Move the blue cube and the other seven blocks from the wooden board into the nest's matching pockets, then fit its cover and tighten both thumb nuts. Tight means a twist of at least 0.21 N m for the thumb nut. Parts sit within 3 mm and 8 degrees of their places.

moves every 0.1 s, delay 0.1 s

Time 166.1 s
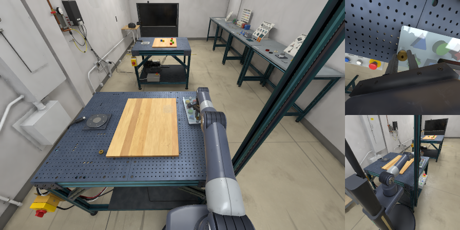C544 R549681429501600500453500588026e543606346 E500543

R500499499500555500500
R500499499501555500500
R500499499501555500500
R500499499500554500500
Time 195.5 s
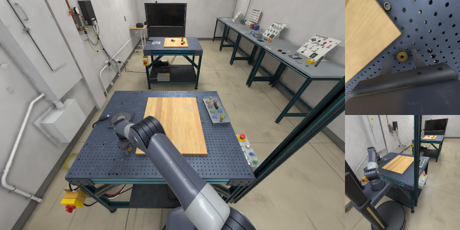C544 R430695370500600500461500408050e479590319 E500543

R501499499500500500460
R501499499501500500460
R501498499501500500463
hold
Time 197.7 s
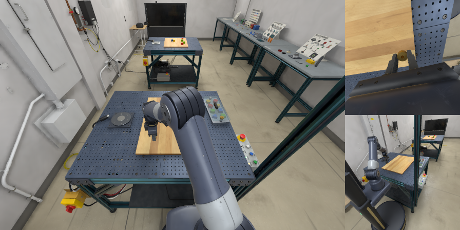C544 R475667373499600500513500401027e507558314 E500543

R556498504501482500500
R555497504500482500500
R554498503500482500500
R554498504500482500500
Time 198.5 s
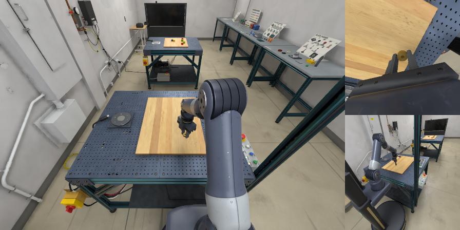C544 R522666377499600500563501422027e530551315 E500543

R554498504500485500500
R555498504500486500500
R554498503500487500500
R550498503501489499500
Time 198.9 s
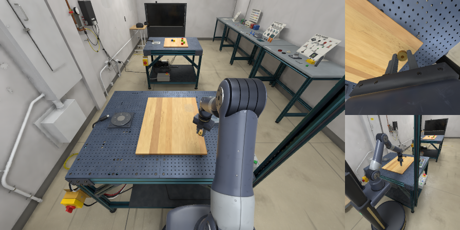C544 R546665378499600499579501438027e542552315 E500543

R544498503501492499500
R534499502500494500500
R525499501500496500500
R513499500
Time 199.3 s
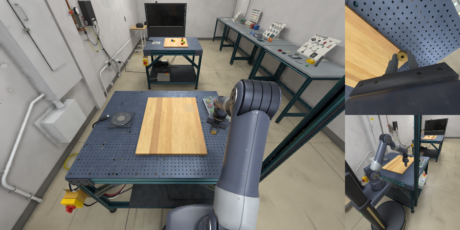C544 R565665380499600500586501450027e551554316 E500543

hold
R500499499
hold
hold
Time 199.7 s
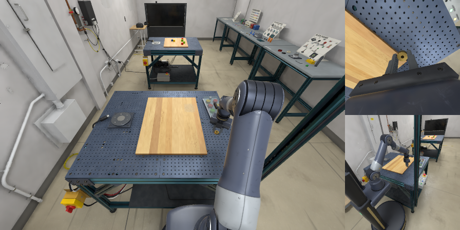C544 R568665380499600500587501451027e552554316 E500543

hold
R499499499
hold
R499500499
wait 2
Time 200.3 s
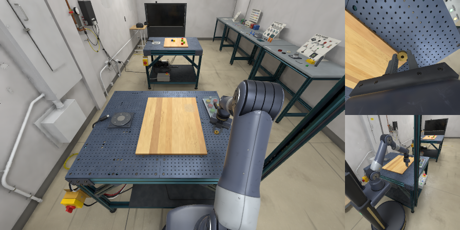C544 R568665380499600500587501451027e552554316 E500543

hold
B499499501
B496498503
B491495506
B486492509
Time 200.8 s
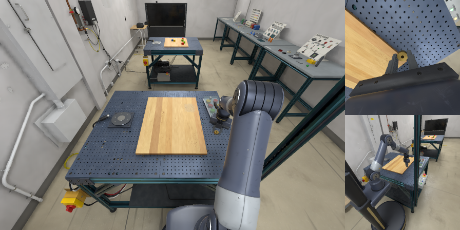C544 R568665380499600500587501451027e552554316 E500543

B482490512
B478487514
B474485517
B469482521
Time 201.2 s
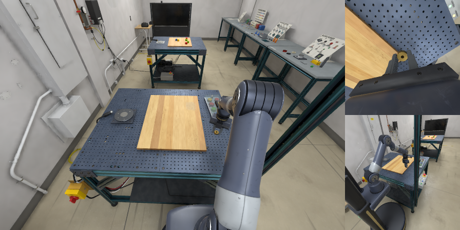C544 R568665380499600500587501451027e552554316 E500543

B465480524
B461477526
B458475529
B454473531
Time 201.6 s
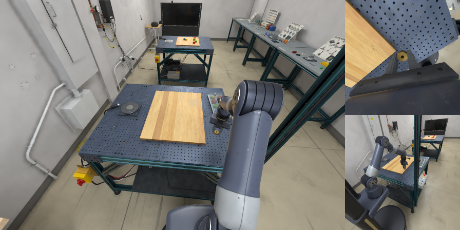C544 R568665380499600500587501451027e552554316 E500543

B452471532
B449469535
B446467537
B445467537
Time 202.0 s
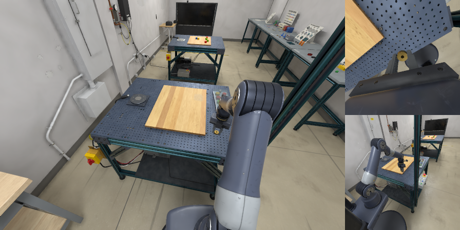C544 R568665380499600500587501451027e552554316 E500543

B441464540
B441464541
B439463542
B438462542
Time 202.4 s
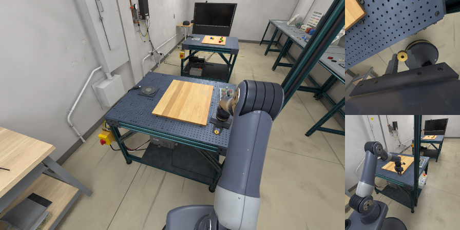C544 R568665380499600500587501451027e552554317 E500543

B437462543
B436461544
B436461543
B438462542
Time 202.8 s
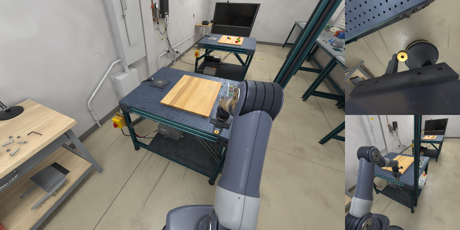C544 R568665380499600500587501451027e552554316 E500543

B438463542
B439463542
B439463541
B442464540
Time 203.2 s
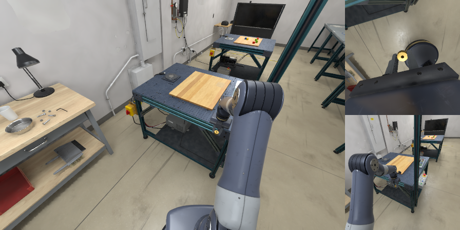C544 R568665380499600500587501451027e552554317 E500543

B444466538
B446468537
B447469536
B451470533
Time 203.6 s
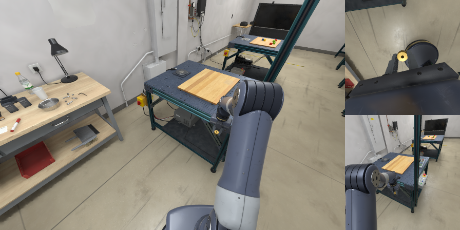C544 R568665380499600500587501451027e552554316 E500543

B454472531
B456474530
B460476527
B464478525
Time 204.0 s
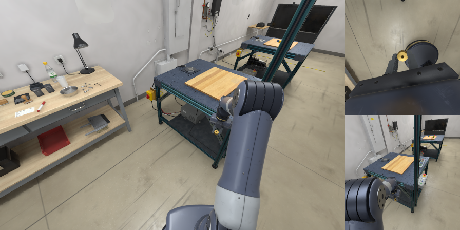C544 R568665380499600500587501451027e552554317 E500543

B468482522
B472484519
B476486516
B480489513
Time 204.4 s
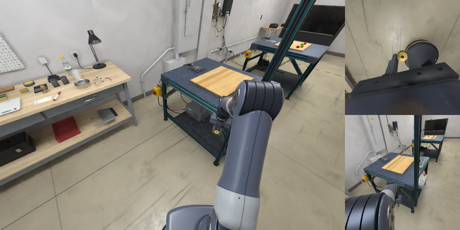C544 R568665380499600500587501451027e552554317 E500543

B484491510
B489494507
B494497504
hold
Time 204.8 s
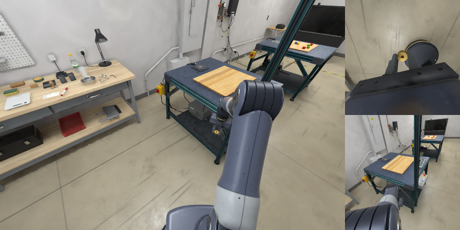C544 R568665380499600500587501451027e552554317 E500543

hold
hold
hold
hold
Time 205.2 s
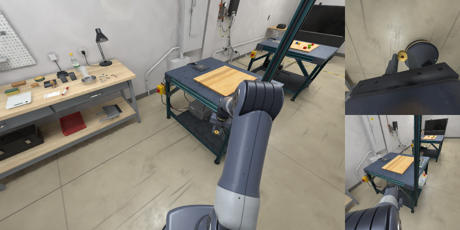C544 R568665380499600500587501451027e552554316 E500543

B503496494
B510487481
B518476467
B524466454
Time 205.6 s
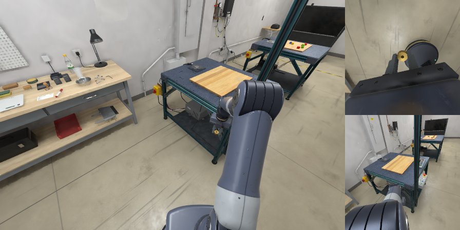C544 R568665380500600500587500451027e551554316 E500543

B529459443
B533454436
B535450431
B535449430
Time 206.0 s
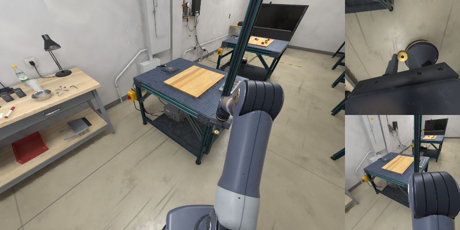C544 R568665380499600500587501451027e548554315 E500543

B532453435
B530457440
B525465450
B518475464
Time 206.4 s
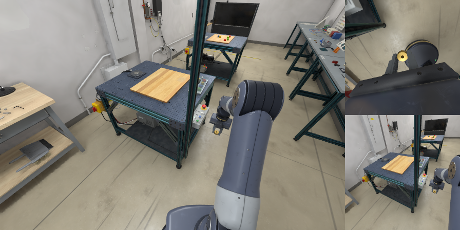C544 R568665380499600500587501451027e548554315 E500543

B511485479
hold
hold
hold
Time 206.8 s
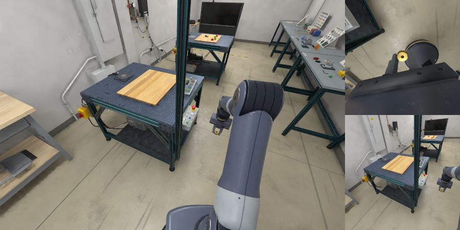C544 R568665380499600500587501451027e552554316 E500543

hold
hold
hold
hold
B501499501
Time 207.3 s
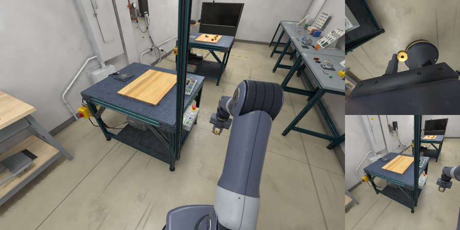C544 R568665380499600500587501451027e552554316 E500543

B504495504
B508491508
B511488512
B514484515
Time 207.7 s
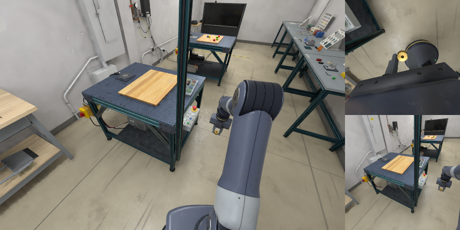C544 R568665380499600500587501451027e552554316 E500543

B518480518
B521477522
B525474526
B527471528
